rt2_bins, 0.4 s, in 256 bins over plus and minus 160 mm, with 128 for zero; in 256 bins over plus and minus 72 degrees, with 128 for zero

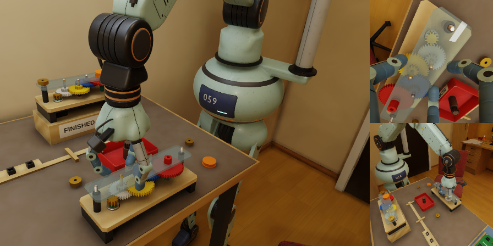R 590 95 91, -1 1 -100, -15 -99 -1, 58, tips 0 -47 147, 27 18 145, -24 18 145. Base. Camera 902 434 452, -73 -49 -48, -60 80 10

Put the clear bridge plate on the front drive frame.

0 128 128 131 128 128 128 97 128 123 128 140 133 129 114 134 129 128 128 128
